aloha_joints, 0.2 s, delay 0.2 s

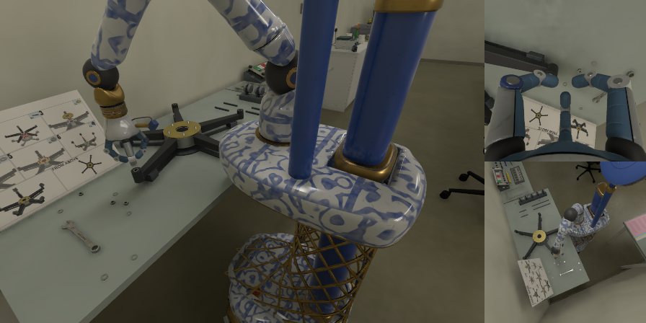R joints -50 35 -11 108 9 38 -62, 397 289 908, 0 -1 -100, -9 100 -1, 24, tips 0 -20 133, 17 10 133, -17 10 133. Torso joints 576. Base. Camera -215 572 1296, 49 -66 -56, -82 -58 -3
[-0.867, 0.605, -0.191, 1.891, 0.161, 0.663, -1.082, 0.17, 0.000, -0.020, 0.133, 0.017, 0.010, 0.133, -0.017, 0.010, 0.133, 0.576, 0.000, 0.000, 0.000]

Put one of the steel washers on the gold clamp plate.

[-0.866, 0.605, -0.191, 1.892, 0.161, 0.663, -1.082, 0.17, 0.000, -0.020, 0.133, 0.017, 0.010, 0.133, -0.017, 0.010, 0.133, 0.576, 0.009, 0.079, 0.000]
